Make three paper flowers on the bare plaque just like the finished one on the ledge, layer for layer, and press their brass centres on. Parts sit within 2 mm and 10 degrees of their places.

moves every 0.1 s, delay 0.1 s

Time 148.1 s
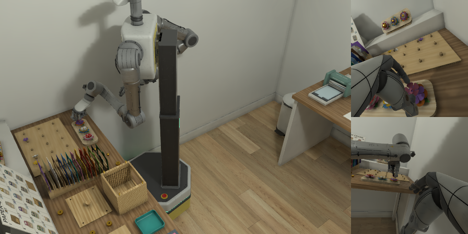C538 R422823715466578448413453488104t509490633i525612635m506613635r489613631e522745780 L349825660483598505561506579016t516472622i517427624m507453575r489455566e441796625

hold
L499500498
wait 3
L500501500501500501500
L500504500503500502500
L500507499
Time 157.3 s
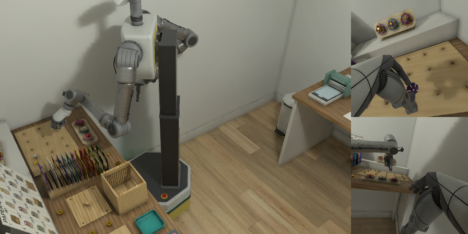C538 R422823715466578448413453488104t509490633i525612635m506613635r489613631e522745780 L330820635485598515566499575009t517467623i518433624m507453575r489456566e423793600

L556503513500514499500e545499481
L554504512500514499500e543497481
L547506511500513499500e537494481
L538508509500512499500
L523511506501508499500
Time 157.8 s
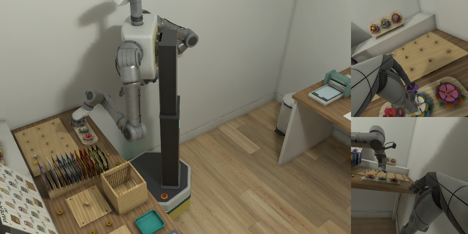C538 R422823715466578448413453488104t509490633i525612635m506613635r489613631e522745780 L356822641489598517582499557008t517467623i518433624m507453575r489456566e445792590

L510512502
L502509499
hold
hold
hold
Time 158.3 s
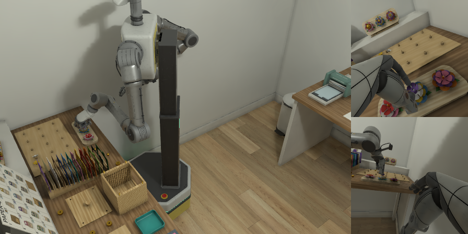C538 R422823715466578448413453488104t509490633i525612635m506613635r489613631e522745780 L360826642491598518585498553008t517467623i518433624m507453575r489456566e450790587

hold
hold
L499500500
hold
L499500500
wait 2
L499501501497501498500
L498503501495502496500
L498504501
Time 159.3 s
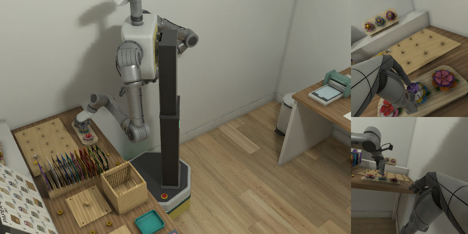C538 R422823715466578448413453488104t509490633i525612635m506613635r489613631e522745780 L360826642492598517585498553008t517467623i518433624m507453575r489456566e449791588

L499505500
L500506500500500499500t500496498i501503499m500500499
L499505500
hold
L499501500t499496499i500503499
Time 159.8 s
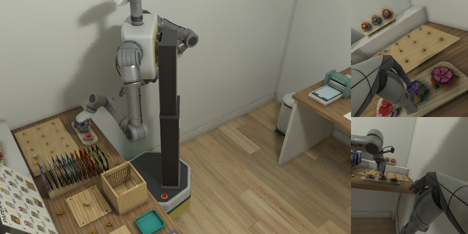C538 R422823715466578448413453488104t509490633i525612635m506613635r489613631e522745780 L359829642496599514586497552009t517468622i518433624m507453574r489456566e447791589

hold
hold
Lt500497499
Lt500499500i500501500
L501499500t500501500i500499500
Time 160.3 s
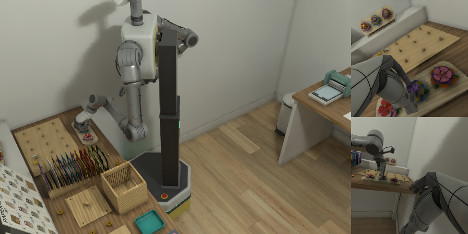C538 R422823715466578448413453488104t509490633i525612635m506613635r489613631e522745780 L359829642495599514586496552009t517468622i518433624m507453574r489456566e447791589

hold
Lt500502500i500498500
Lt500502500i500497500m500500501r500500501
Lt499505500i499494500m500500503r500501503
Lt499507500i499493500m500500505r500501504
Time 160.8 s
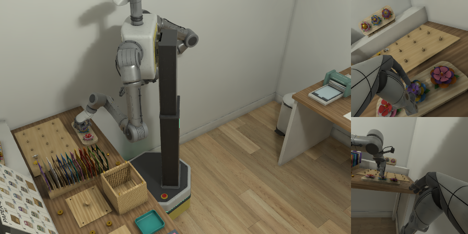C538 R422823715466578448413453488104t509490633i525612635m506613635r489613631e522745780 L359829642495599514586496552012t516470622i518430624m507453574r489456566e447791589

Lt499505500r500501504
Lm499500503
L500499499
L499494500m500500501
L498490499500501500500
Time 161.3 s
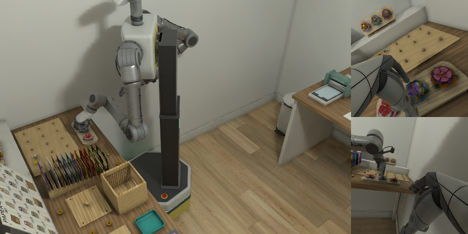C538 R422823715466578448413453488104t509490633i525612635m506613635r489613631e522745780 L359829642496599514586496552021t515475622i517424624m506453579r489457571e447791589

L492491492498505500500e488496487
L484495482495510499500
L474497470493515499500
L468498461493517498500
L465497456493517498500e470474453
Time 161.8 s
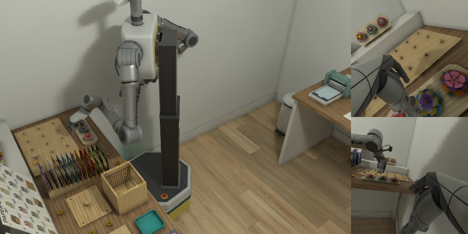C538 R422823715466578448413453488104t509490633i525612635m506613635r489613631e522745780 L352826633498600507593499538021t515475622i517424624m507453580r489457571e440788581

L464497454493517498500
L465498454493518499500
L467499453493518499500
L467500454492518499500
L465501454492517499500e475464468
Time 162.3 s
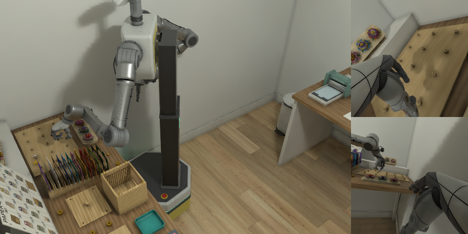C538 R422823715466578448413453488104t509490633i525612635m506613635r489613631e522745780 L334825609502600494600498507021t515475622i517424624m507453580r489457571e427774559

L464500455493517499500
L466498454493517499500
L467498455493518498500
L469499457493517498500
L471501464493517499500
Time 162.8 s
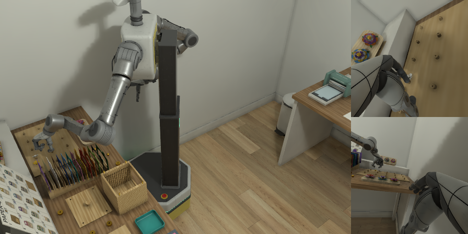C538 R422823715466578448413453488104t509490633i525612635m506613635r489613631e522745780 L316825585502598480597493477021t515475622i517424624m507453580r489457571e414756545

L476503472494515499500
L485507483496510500500
L493510491498504500500
L500508498499501500500
hold
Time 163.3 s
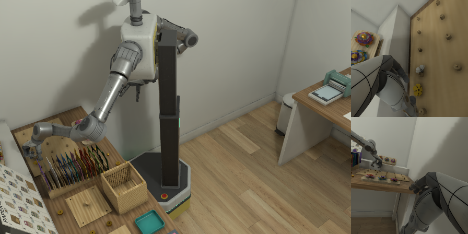C538 R422823715466578448413453488104t509490633i525612635m506613635r489613631e522745780 L307829574499596472591489460021t515475622i517424624m507453580r489457571e405748543

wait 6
L501498501
hold
hold
hold
L501504501
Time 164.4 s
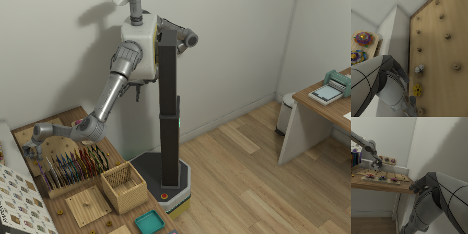C538 R422823715466578448413453488104t509490633i525612635m506613635r489613631e522745780 L307829575499596472591490460021t515475622i517424624m507453580r489457571e405748544

L501508502
L501510502
L500509501
L500509501
L500507500
